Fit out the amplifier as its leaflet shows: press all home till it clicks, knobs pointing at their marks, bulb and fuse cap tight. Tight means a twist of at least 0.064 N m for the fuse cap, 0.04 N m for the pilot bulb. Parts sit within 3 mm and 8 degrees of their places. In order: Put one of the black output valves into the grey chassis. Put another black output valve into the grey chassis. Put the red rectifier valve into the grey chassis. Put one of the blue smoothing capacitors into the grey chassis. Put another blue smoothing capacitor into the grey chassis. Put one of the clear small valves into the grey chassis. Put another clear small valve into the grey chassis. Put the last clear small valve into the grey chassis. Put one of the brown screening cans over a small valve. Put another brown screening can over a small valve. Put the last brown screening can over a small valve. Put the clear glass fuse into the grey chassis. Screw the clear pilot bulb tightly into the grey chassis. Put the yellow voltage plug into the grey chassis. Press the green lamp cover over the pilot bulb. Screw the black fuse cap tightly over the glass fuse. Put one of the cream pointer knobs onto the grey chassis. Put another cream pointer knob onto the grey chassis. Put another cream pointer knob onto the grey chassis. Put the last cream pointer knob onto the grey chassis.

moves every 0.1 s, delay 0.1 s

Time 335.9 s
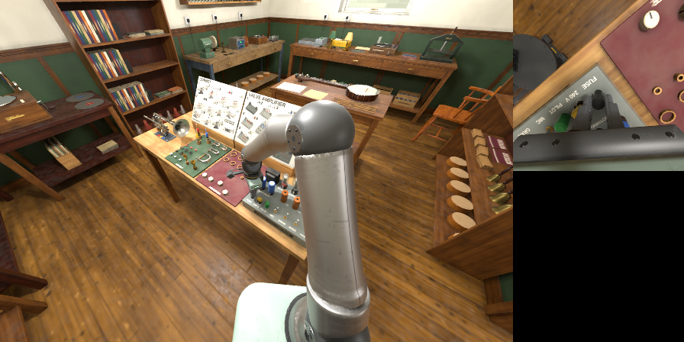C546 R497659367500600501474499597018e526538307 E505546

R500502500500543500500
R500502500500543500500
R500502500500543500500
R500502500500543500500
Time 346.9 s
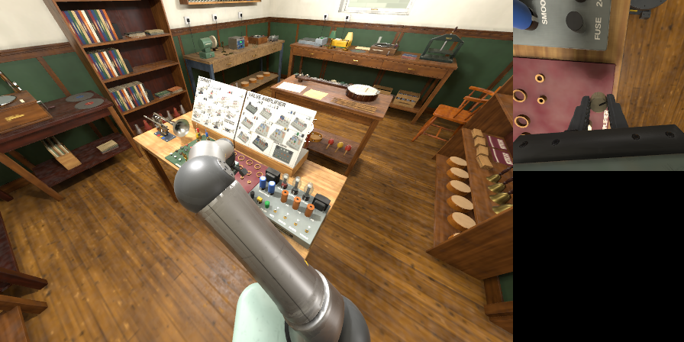C546 R472658375500600500456500410025e481556296 E505546

R510495495500483500500
R510495494500483500500
R510494494500483500500
R510495494500482500500
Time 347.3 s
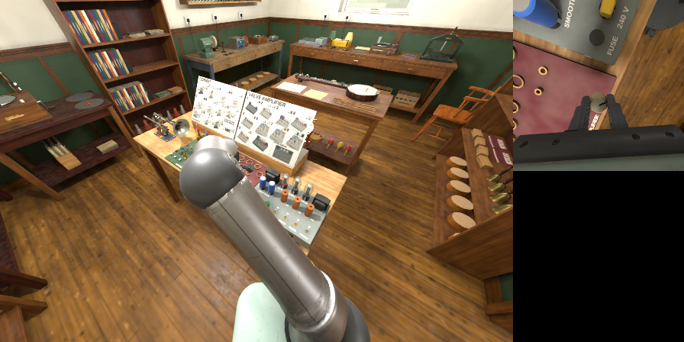C546 R477656372500600500482500402025e485551295 E505546

R509496494500482500500
R510495495500483500500
R510495495499483499500
R510496495499483500500
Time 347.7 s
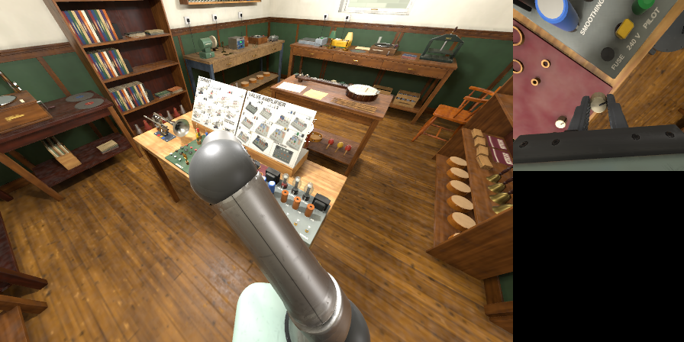C546 R481654370500600500510500400025e490546294 E505546

R511498495500482500500
R512498494500482500500
R511498494500483500500
R511499494500483500500
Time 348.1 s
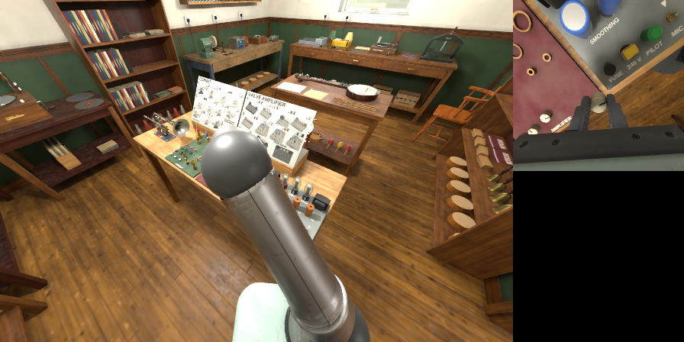C546 R486652368500600500537500407025e496542293 E505546

R512500494500483500500
R512500494500483500500
R512500494500482500500
R512499494500482500500
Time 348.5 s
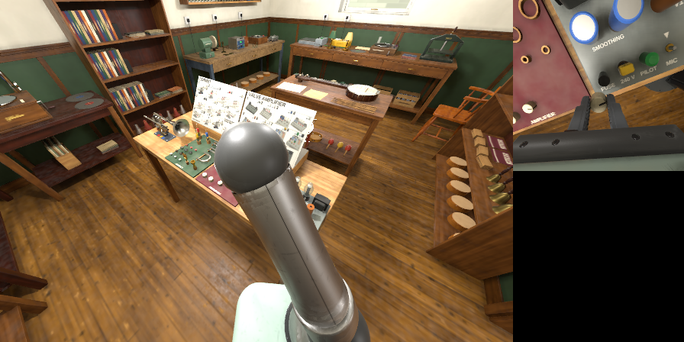C546 R491652365500600500560500420025e501539293 E505546

R513500494500483499500e508495498
R512499494500483500500e507495497
R512500494500482500500e510495498
R512500494500483500500
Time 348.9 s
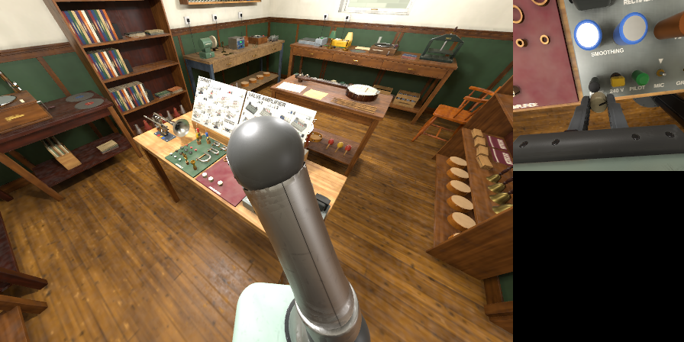C546 R496652362500600500579500439025e505536292 E505546

R511500494499483500500
R511500494500482500500
R512500494500482499500
R512500494500483500500
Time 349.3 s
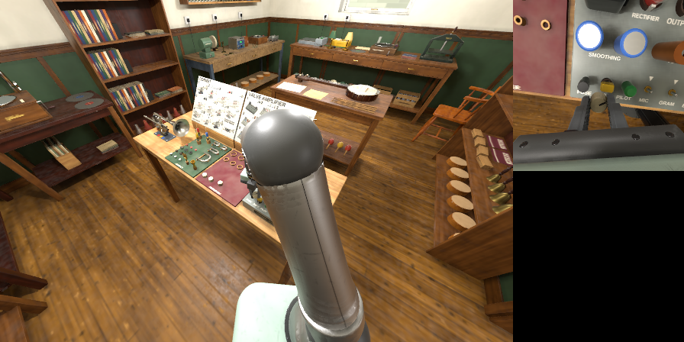C546 R502652360500600500593500463025e511534291 E505546

R512500494500483500500
R513500493500483500500
R513501492500483500500
R514501492500482500500
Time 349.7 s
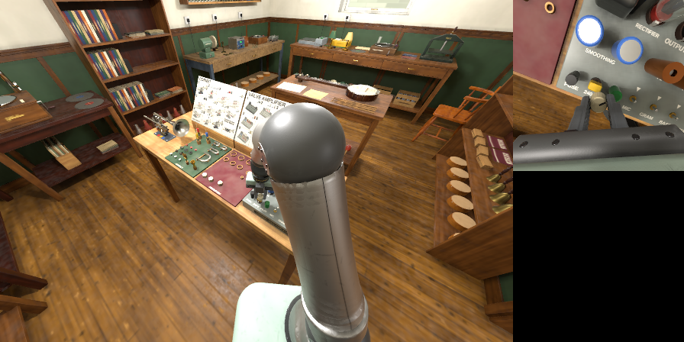C546 R507652357500600500599500489025e516532290 E505546

R515501492500482500500
R515502492500483499500
R514502491499483499500
R513502492500483500500
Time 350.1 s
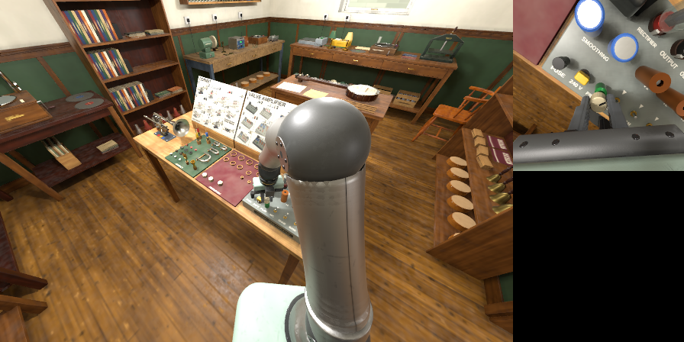C546 R513653353501600501599499516025e521530289 E505546

R514503492500483500500
R513505493500484500500
R511509493500487500500
R508511495500490500500
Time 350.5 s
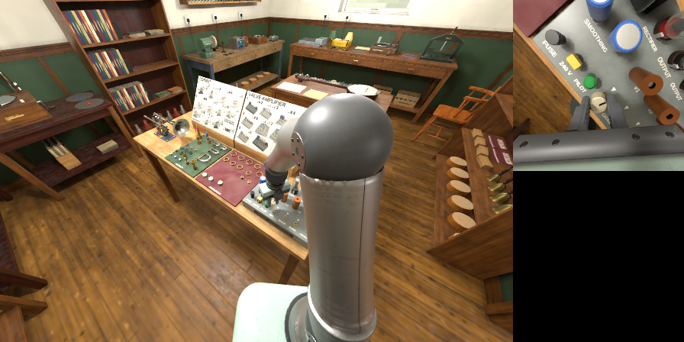C546 R519654350501600501591499541025e525528289 E505546

R505511497500493500500
R502508499
R501504500
R500502500500500500500
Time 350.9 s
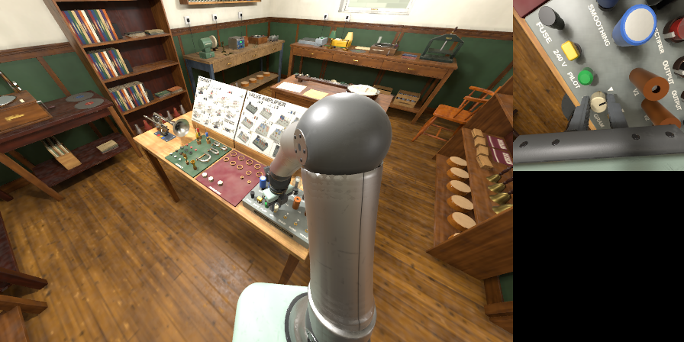C546 R522659348500600501586499551025e526529291 E505546

hold
R500500500
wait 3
R501501500
R501502499500499500500
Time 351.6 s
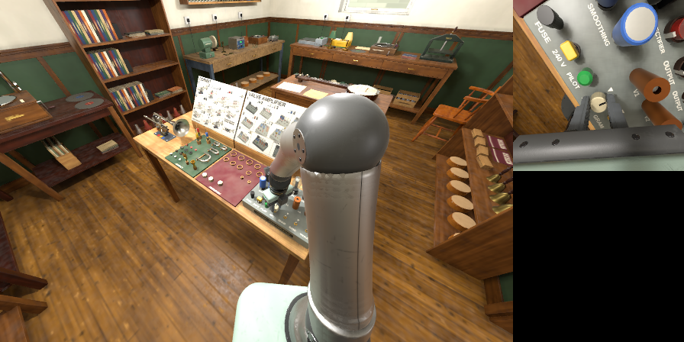C546 R522659348500600501586499551025e526530291 E505546

R500503499
R500504499
R500505499
R500506499
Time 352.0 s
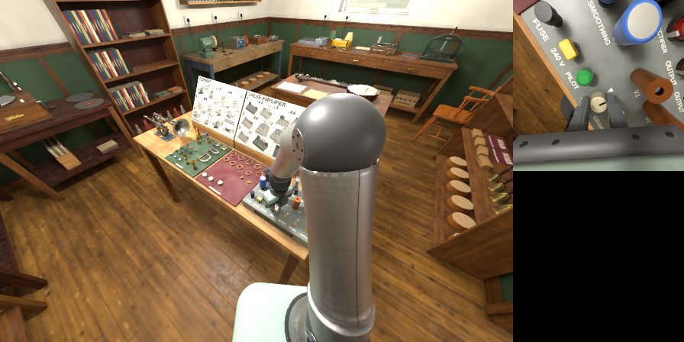C546 R522661348500600501585499552025e526530292 E505546

R500506500
R500505500
R500504500
R501504500
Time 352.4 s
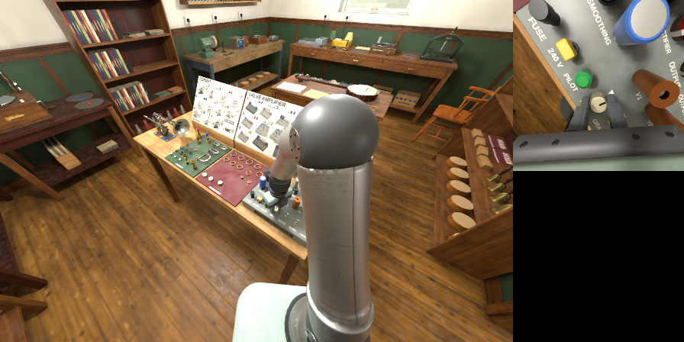C546 R522663348500600501585499552025e525531294 E505546

R501505500
hold
R500506499
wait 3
R501505499
R500503499
R500502499
R500500499
R500499499
R500498499
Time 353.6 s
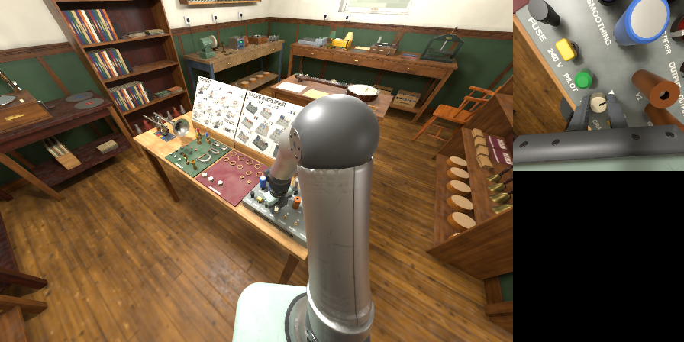C546 R522663348500600501585499552025e525531294 E505546

R500497499
hold
hold
R500497499499500500514
R500497499499500500510
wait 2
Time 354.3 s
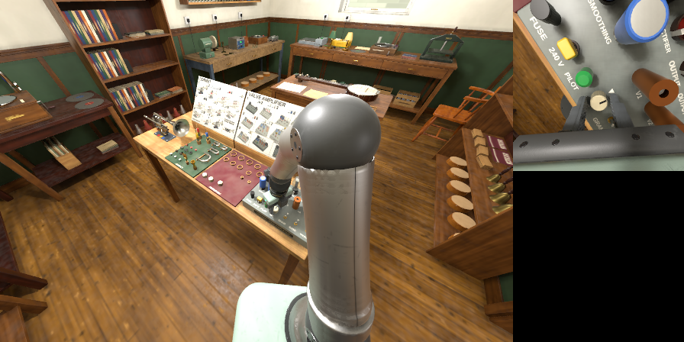C546 R522662348500600500585500552035e525531294 E505546

R500499501
R500496501
R499491502
R497486504
R491483507
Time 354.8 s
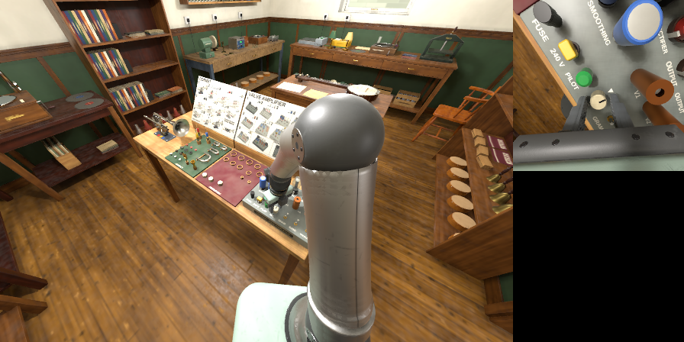C546 R522660349500600500585500552035e526530292 E505546

R482482512500501500500
R475484516500502500500
R470489521500503500500e483505505
R466494523500504500500
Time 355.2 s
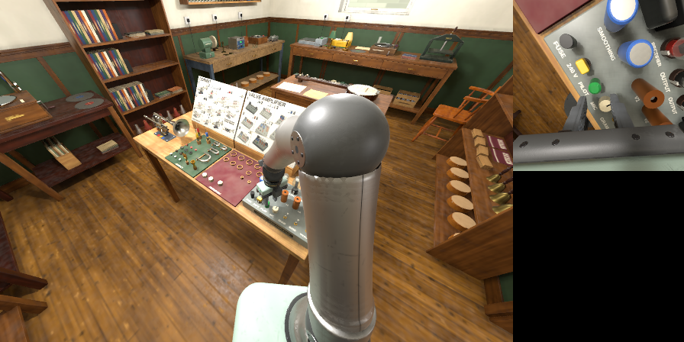C546 R515652353500600500586500551035e524529290 E505546

R464498524500503500500
R464500524500503500500
R464500524500504500500
R463501525501503500500
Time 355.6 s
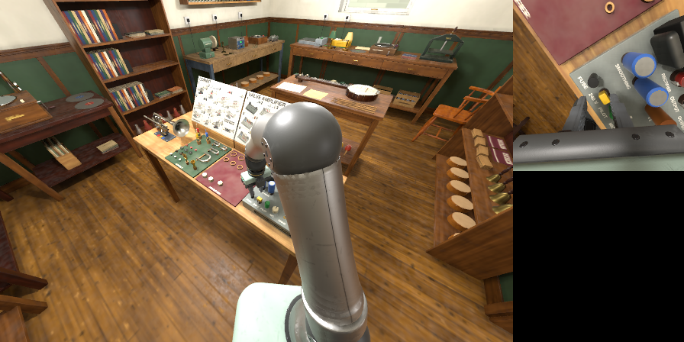C546 R499651364501600500589499546035e515534296 E505546

R464505526501503500500
R464508525500504500500
R464510525500504500500
R465510525501503501500
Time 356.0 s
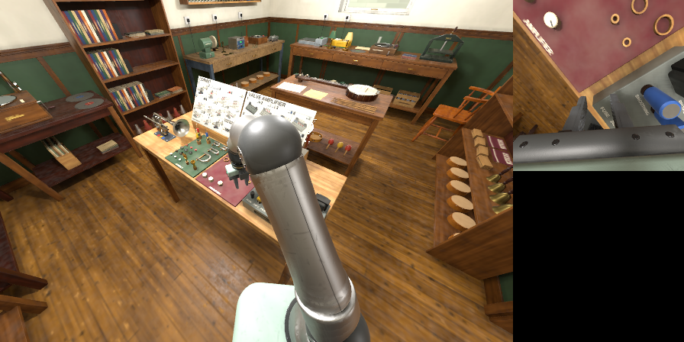C546 R483653375501600500591499541035e506543303 E505546

R464511525501503501500
R464511524500503500500
R465513523500503500500
R469516521500503501500
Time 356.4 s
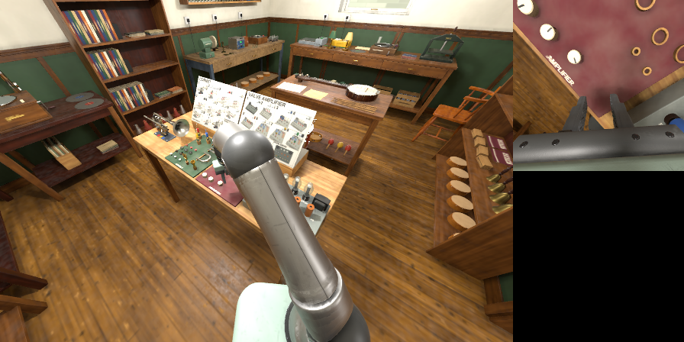C546 R467657386501600500593499536035e497556312 E505546

R474521518501503501500
R481524515501502500500
R487525509
R494523505
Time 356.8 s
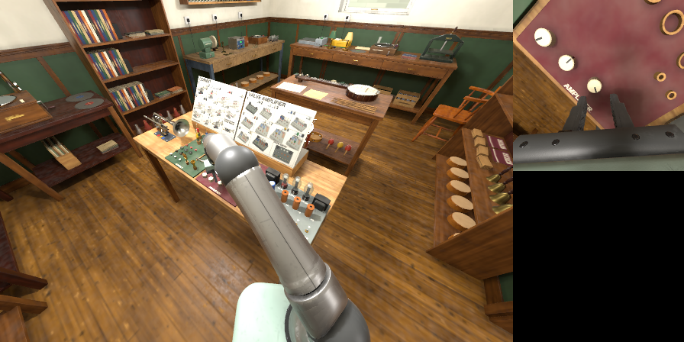C546 R455666394501600500595499533035e490570319 E505546

R498519503
R500514501
R500508500
R500504500
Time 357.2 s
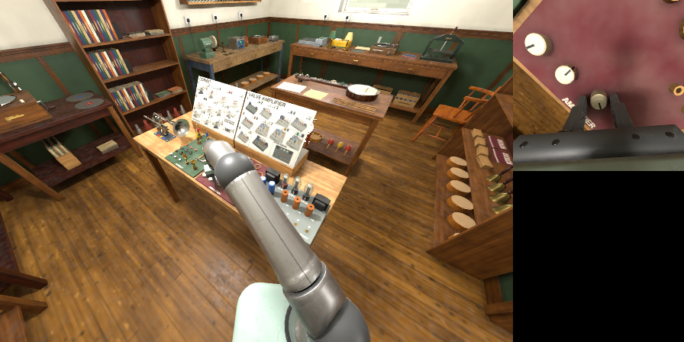C546 R453675395501600500595499532035e489576322 E505546

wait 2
R500500500
hold
R500500500500500500492
R500500501
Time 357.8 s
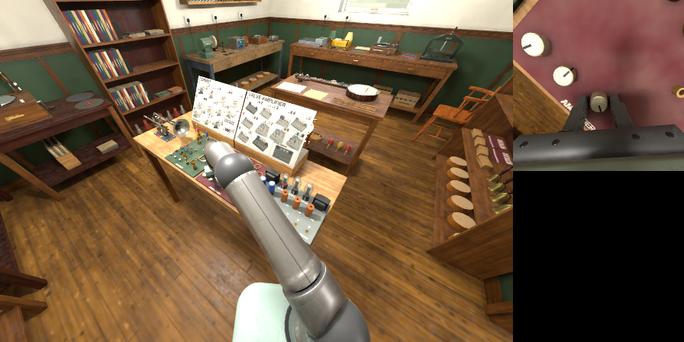C546 R453676396501600500595499532035e489577322 E505546

R500500501500500500492
hold
hold
hold
R500500500500500500492
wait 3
R500498500
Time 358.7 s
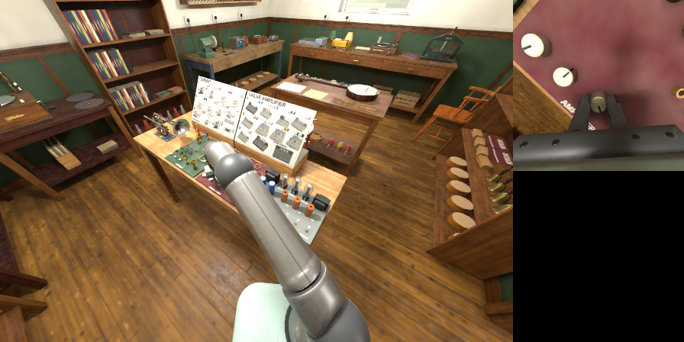C546 R453676396501600500595499532025e489577322 E505546

R501494500
R503487499500498500500e500492495
R505481497500495500500
R509477493500491500500
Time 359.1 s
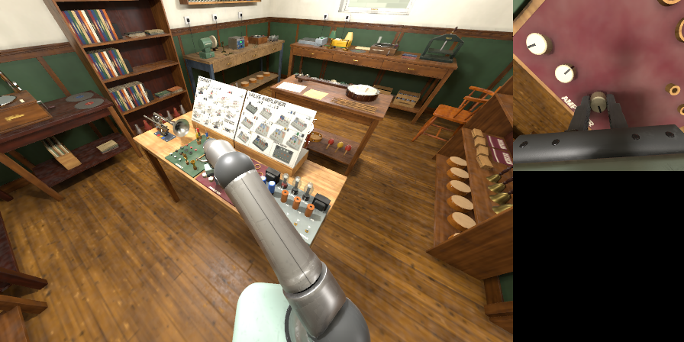C546 R454672395501600500594499535025e489575321 E505546

R514476491500488500500
R519479487500486500500
R522483484500484499500
R524487481500483499500
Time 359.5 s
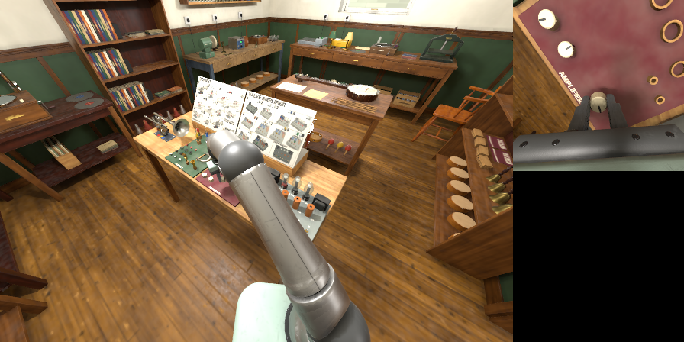C546 R461662391500600501585499552025e494564317 E505546

R525489481499483500500
R527490481499483500500
R527490481500483500500
R526490481500483500500
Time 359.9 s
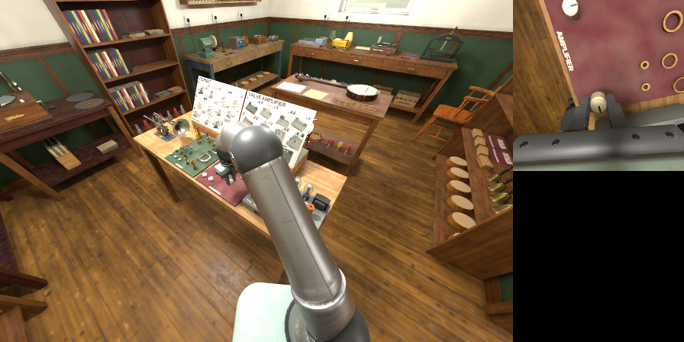C546 R472657382500600501569499573025e502552312 E505546

R527490482500483499500
R527491482499483499500
R526493482499483500500
R526495482500483500500
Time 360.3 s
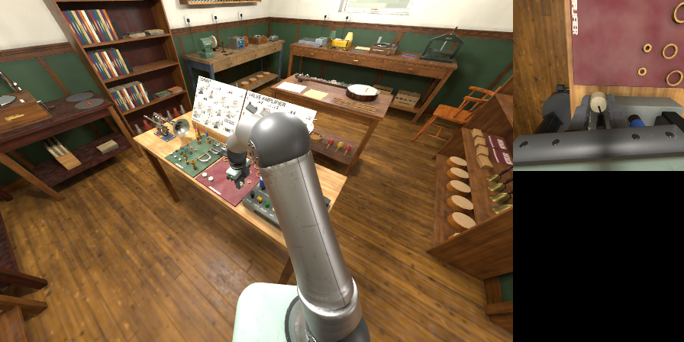C546 R484653374500600501547499588025e511542306 E505546

R525497482500483500500
R525498482500483500500
R525499482500483500500
R525499482499483499500
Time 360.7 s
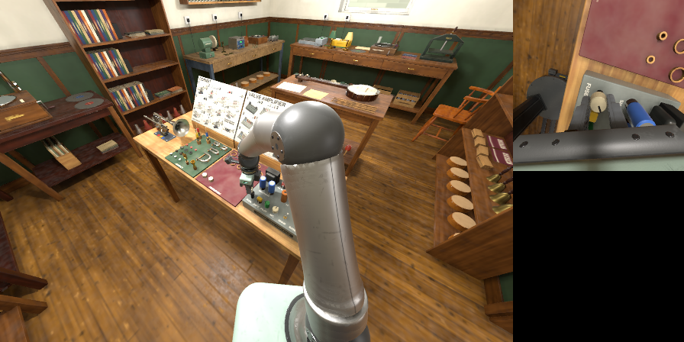C546 R496652366500600502522499598025e520536301 E505546

R525499482499483499500
R525500483500483500500
R524500483500483500500
R524500483500483500500
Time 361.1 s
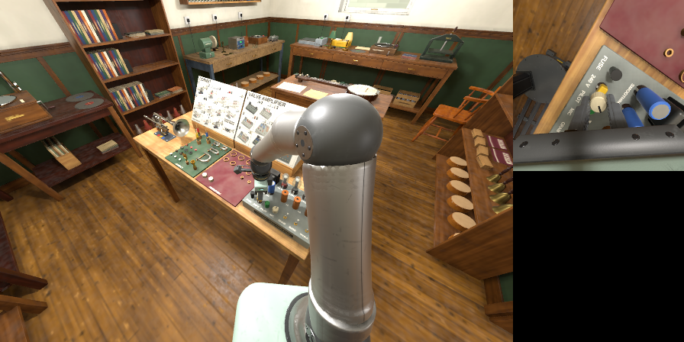C546 R507652358500600501495499600025e527531296 E505546

R524500483500483500500
R524501483499483500500
R522501485499483500500
R520501486500483499500
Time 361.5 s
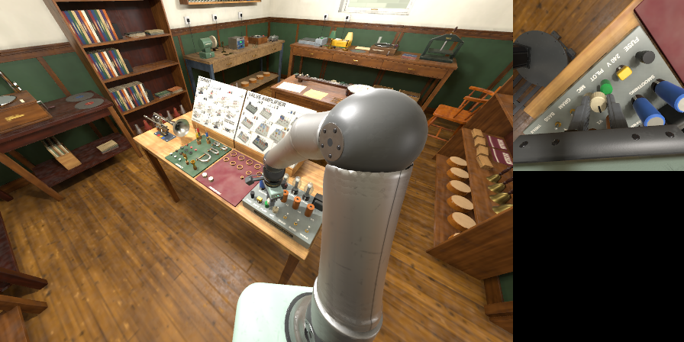C546 R517652350499600501469499595025e533528290 E505546

R520502486500483499500
R519503487500484500500
R518504488500484500500
R516506488500486500500
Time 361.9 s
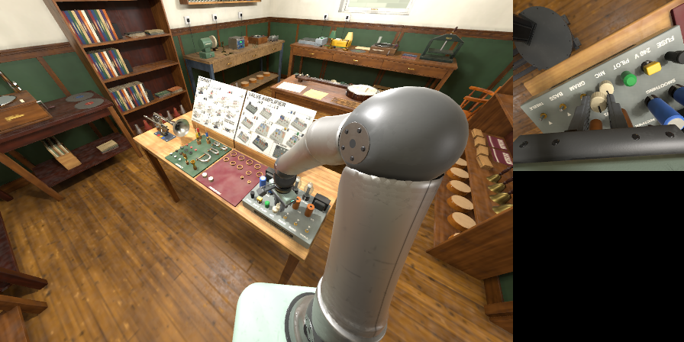C546 R526653345500600501446499584025e538526286 E505546

R513509490500489500500
R509510493500492500500
R506510497500495500500e498502506
R503508498
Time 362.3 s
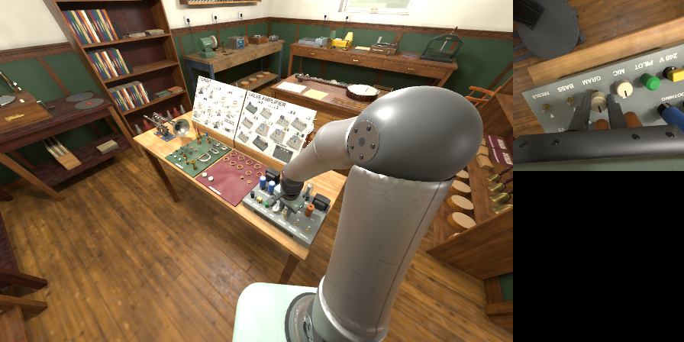C546 R531657341499600501433499575025e540526286 E505546

R501505499
hold
R500501500
hold
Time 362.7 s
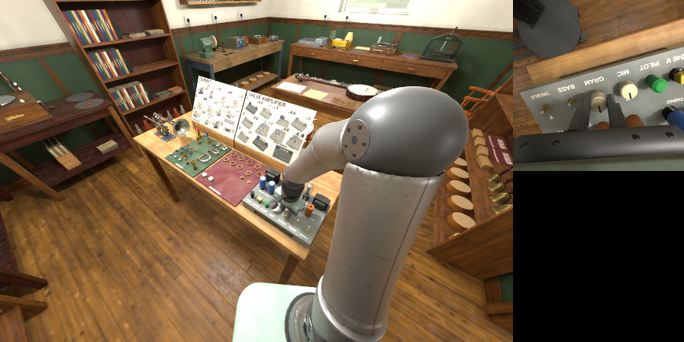C546 R532659340499600501433499574025e539527288 E505546

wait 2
R500500500
R500501499
R500502499
R501503500
R501504500
